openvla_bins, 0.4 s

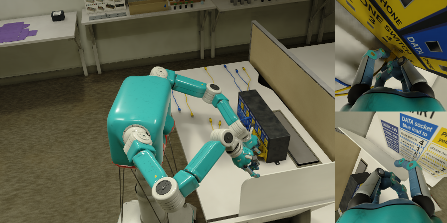R 348 233 1342, 69 64 35, -72 51 48, 0, tips 0 16 97, 19 0 123, 0 -16 73, -18 0 123. L 484 207 1831, 63 57 52, 75 -62 -22, 0, tips 0 -17 96, 13 0 121, 0 16 70, -10 0 119. Base. Camera 2014, -7 -81 -58

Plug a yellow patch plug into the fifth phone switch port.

128 128 128 128 128 128 0 128 128 128 128 128 128 128 128 128 128 128 128 129 128 128 128 128 128 0 128 128 128 128 128 128 128 128 128 128 128 128 128 128 128
